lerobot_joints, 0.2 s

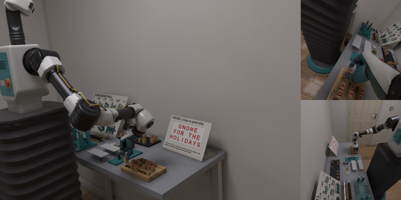R joints -12 50 98 88 -87 -78, 248 -371 75, -21 2 -98, 10 100 0, 5, tips 17 33 124, 17 60 126, 7 45 63, -11 43 56, -22 42 51. Torso joints 461. Base. Camera -597 -1271 595, 75 63 -20, 63 -77 -8
{"j1.pos": -12.3, "j2.pos": 50.4, "j3.pos": 97.8, "j4.pos": 87.7, "j5.pos": -86.9, "j6.pos": -78.0, "grip.pos": 5, "thumb_x.pos": 16.8, "thumb_y.pos": 32.7, "thumb_z.pos": 124.1, "index_x.pos": 17.0, "index_y.pos": 59.9, "index_z.pos": 125.9, "middle_x.pos": 6.5, "middle_y.pos": 44.8, "middle_z.pos": 63.2, "ring_x.pos": -10.5, "ring_y.pos": 43.2, "ring_z.pos": 56.0, "little_x.pos": -22.1, "little_y.pos": 42.0, "little_z.pos": 50.6, "t1.pos": 461.1, "forward.pos": 0.0, "left.pos": 0.0, "turn_left.pos": 0.0}

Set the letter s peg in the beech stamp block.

{"j1.pos": -11.0, "j2.pos": 48.3, "j3.pos": 95.5, "j4.pos": 85.8, "j5.pos": -88.0, "j6.pos": -79.5, "grip.pos": 0, "thumb_x.pos": 18.4, "thumb_y.pos": 49.1, "thumb_z.pos": 119.0, "index_x.pos": 18.9, "index_y.pos": 42.8, "index_z.pos": 119.7, "middle_x.pos": 6.5, "middle_y.pos": 44.8, "middle_z.pos": 63.2, "ring_x.pos": -10.7, "ring_y.pos": 43.5, "ring_z.pos": 56.0, "little_x.pos": -21.8, "little_y.pos": 42.0, "little_z.pos": 50.5, "t1.pos": 461.1, "forward.pos": -0.1, "left.pos": 0.1, "turn_left.pos": 0.0}
